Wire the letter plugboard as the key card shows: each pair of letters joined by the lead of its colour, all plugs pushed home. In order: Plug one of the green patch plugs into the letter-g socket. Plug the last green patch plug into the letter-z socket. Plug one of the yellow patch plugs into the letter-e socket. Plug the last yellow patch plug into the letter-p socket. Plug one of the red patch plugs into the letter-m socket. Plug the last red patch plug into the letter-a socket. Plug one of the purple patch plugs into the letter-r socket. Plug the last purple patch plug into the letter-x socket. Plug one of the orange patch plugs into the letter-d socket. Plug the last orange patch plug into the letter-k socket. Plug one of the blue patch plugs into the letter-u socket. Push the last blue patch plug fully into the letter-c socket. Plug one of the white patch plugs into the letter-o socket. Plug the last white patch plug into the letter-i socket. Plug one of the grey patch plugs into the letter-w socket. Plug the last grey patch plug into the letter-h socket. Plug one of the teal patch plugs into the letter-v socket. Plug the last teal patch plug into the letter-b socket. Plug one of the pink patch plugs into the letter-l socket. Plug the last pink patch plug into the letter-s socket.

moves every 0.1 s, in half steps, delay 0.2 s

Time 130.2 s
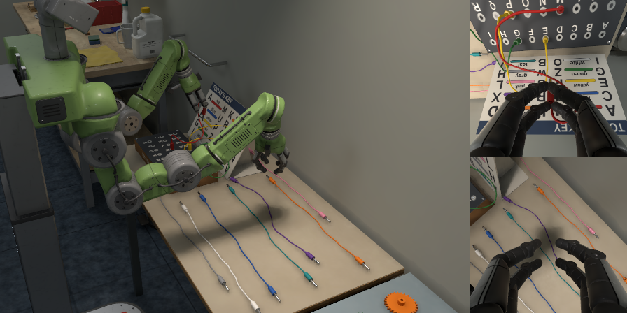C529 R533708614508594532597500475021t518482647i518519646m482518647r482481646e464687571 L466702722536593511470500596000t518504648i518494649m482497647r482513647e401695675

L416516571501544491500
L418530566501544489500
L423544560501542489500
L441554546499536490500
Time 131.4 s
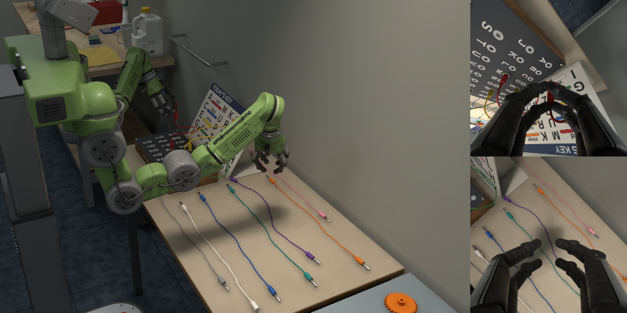C529 R533708614508594532597500475021t518482647i518519646m482518647r482481646e464687571 L437721748549586484530500595000t518504648i518494649m482497647r482513647e385700691

hold
L499496496
hold
Re492480496 Le496456487
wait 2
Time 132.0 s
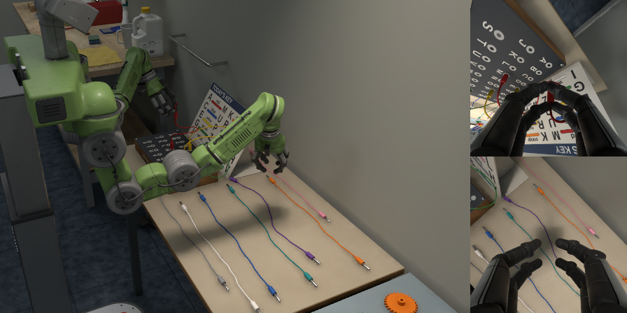C529 R533708614508594532597500475021t518482647i518519646m482518647r482481646e464686571 L437720747549586485530500595000t518504648i518494649m482497647r482513647e385700691

hold
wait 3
Lt500501498i500502498
Lt500505499i500496500m500513493r500485494
Lt500505499
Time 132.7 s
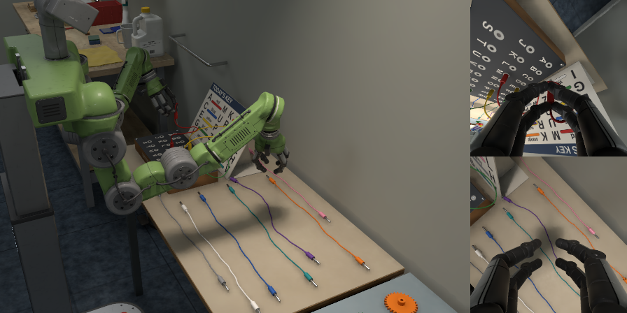C529 R533708614508594532597500475021t518482647i518519646m482518647r482481646e463685570 L437720748549586485530500595000t518505648i518494649m482497647r482513647e385700691

Lt500505499i500496500
Lt500506500i500496500m500514493
Lt500505500i500496500
hold
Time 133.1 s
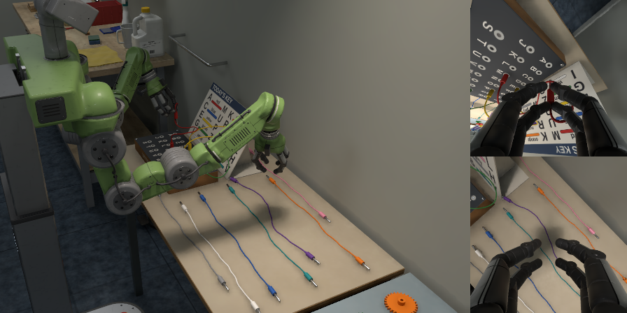C529 R533708614508594532597500475021t518482647i518519646m482518647r482481646e463685570 L437720748549586485530500595007t518512646i518489649m482496647r482513647e385700691

hold
hold
L496512495501502502500
L492526494503502503500e499514492
L491530492504500505500e498516486
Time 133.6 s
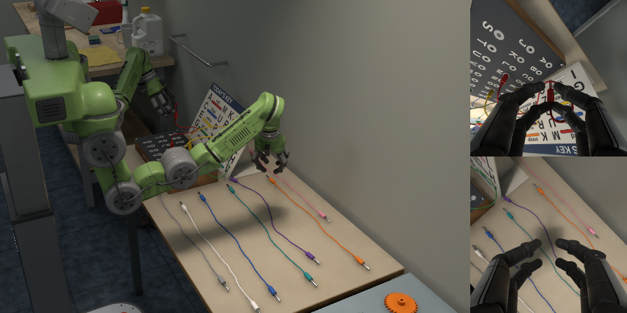C529 R532708614508594532597500475021t518482647i518519646m482518647r482481646e463685570 L437721747549586485530500595012t518515647i518486649m482496647r482513647e385701690

L491528492504500505500e500514485
L494524494e499510490
L497520497e499510492
L499516498e501508496
